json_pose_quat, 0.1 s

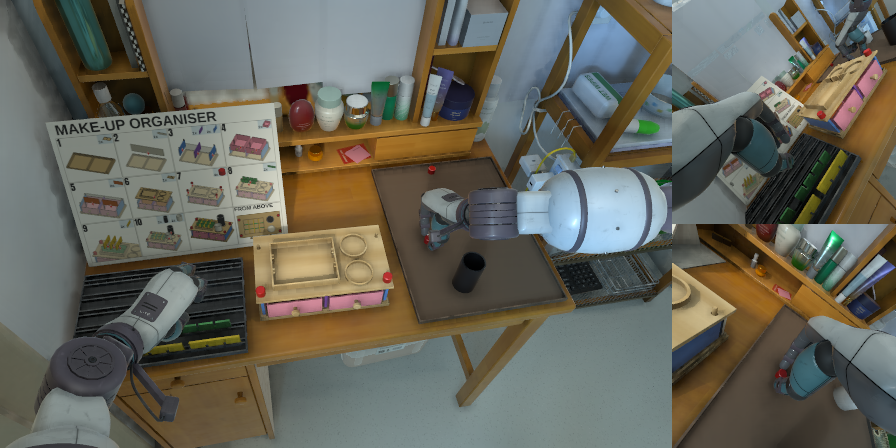R 690 -12 776, 3 0 -100, 99 -15 2, 7, tips 21 37 153, 24 76 155, 9 54 93. L 647 506 891, 40 -13 -91, -66 65 -38, 20, tips 21 -38 153, 29 -78 155, 5 -78 154. Base. Camera 223 442 1605, 55 -26 -79, -39 -92 4
{"right": {"position": [0.690, -0.012, 0.776], "rotation": [0.007, 0.758, 0.652, 0.011], "gripper": 0.007, "thumb": [0.021, 0.037, 0.153], "index": [0.024, 0.076, 0.155], "middle": [0.009, 0.054, 0.093]}, "left": {"position": [0.647, 0.506, 0.891], "rotation": [0.159, -0.396, 0.893, -0.142], "gripper": 0.020, "thumb": [0.021, -0.038, 0.153], "index": [0.029, -0.078, 0.155], "middle": [0.005, -0.078, 0.154]}, "base": [0.000, 0.000, 0.000]}

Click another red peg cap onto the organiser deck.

{"right": {"rotation": [0.009, 0.757, 0.653, 0.012], "gripper": 0.000, "thumb": [0.021, 0.042, 0.154], "index": [0.024, 0.070, 0.155]}, "left": {"thumb": [0.021, -0.037, 0.153], "index": [0.029, -0.079, 0.155]}}
